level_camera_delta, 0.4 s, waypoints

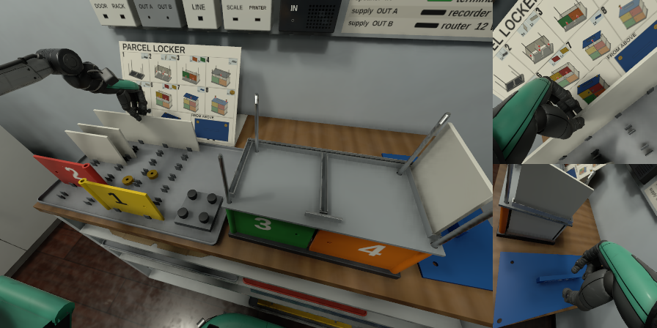R 487 277 184, 0 100 0, -70 0 71, 16, tips 15 25 125, 15 69 125, 6 43 74, -10 40 66, -21 39 59. L -340 353 533, 0 100 0, -38 0 -93, 1, tips 16 -38 125, 21 -54 125, 4 -52 125, -13 -50 122, -27 -51 110. Base. Head 15 40. Camera 478, -3 74 67, 100 4 0

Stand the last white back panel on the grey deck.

R500500500500499499499t500500500i500500500m500500500r500500500l500500499 L505476498500500500499t502481493i499508497m501506497r501503499l500500500 B500500500
